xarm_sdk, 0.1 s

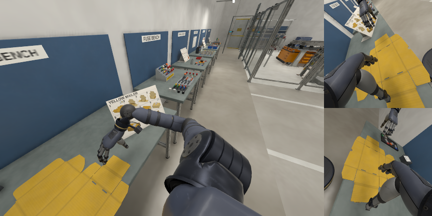R 444 -201 169, 1 7 -100, 21 98 7, 96, tips 15 -12 123, 21 106 124, 4 106 125, -13 107 122, -28 104 102. L 448 201 169, 2 -7 -100, -21 98 -8, 96, tips 15 12 123, 21 -106 124, 4 -106 125, -13 -107 122, -28 -104 102. Base. Head -58 37. Camera 97 -73 667, 43 -68 -60, -85 -53 0
right.set_servo_cartesian([443.9, -201.3, 169.1, 176.0, 0.0, 167.9])
right.set_gripper_position(850)
right.move_thumb(15.0, -12.0, 123.1)
right.move_index(21.1, 105.7, 124.2)
right.move_middle(4.0, 106.2, 125.3)
right.move_ring(-12.5, 106.7, 121.6)
right.move_little(-28.2, 104.4, 102.2)
left.set_servo_cartesian([448.5, 200.6, 169.3, -175.7, 0.0, -168.1])
left.set_gripper_position(850)
left.move_thumb(15.1, 12.0, 123.1)
left.move_index(21.1, -105.7, 124.2)
left.move_middle(4.0, -106.2, 125.3)
left.move_ring(-12.5, -106.9, 121.5)
left.move_little(-28.1, -104.4, 102.2)
base.move(0.0, 0.0, 0.0)
head.move(-57.9, 36.6)

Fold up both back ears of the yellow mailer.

right.set_servo_cartesian([443.7, -202.6, 169.0, 176.0, 0.0, 167.9])
right.move_thumb(14.9, -11.9, 123.1)
right.move_ring(-12.6, 106.7, 121.6)
left.set_servo_cartesian([448.4, 200.2, 169.4, -175.7, 0.0, -168.1])
base.move(0.0, 0.0, 2.7)
